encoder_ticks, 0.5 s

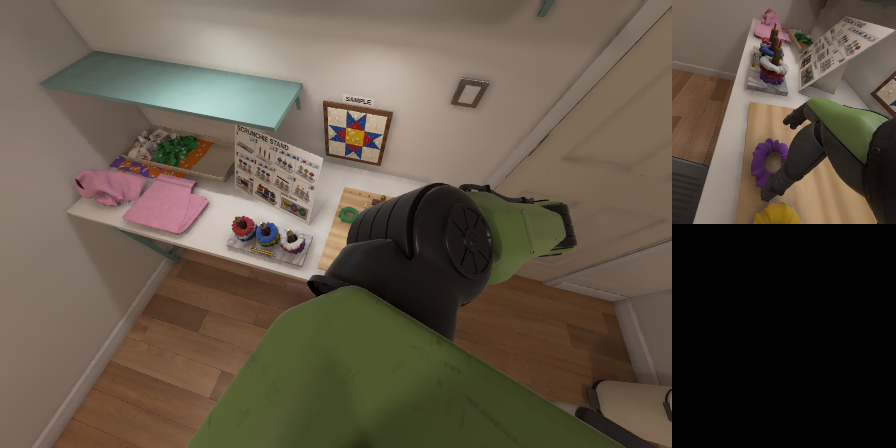R joints -57 45 97 1 59, 155 -362 836, 3 22 -97, 99 -14 0, 96, tips 16 -13 123, 24 105 125, 6 106 125, -10 40 66. Torso joints 873. Base. Head -58 60. Camera 85 -57 1611, 26 -42 -87, -85 -53 0
1401,2558,3151,2057,2718,96,16,-13,123,24,105,125,6,106,125,-10,40,66,873,0,0,2048,1388,2732

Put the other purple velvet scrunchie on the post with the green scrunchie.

1422,2524,3126,2053,2715,96,15,-13,123,24,106,125,6,106,125,-10,41,65,873,0,0,2048,1388,2732
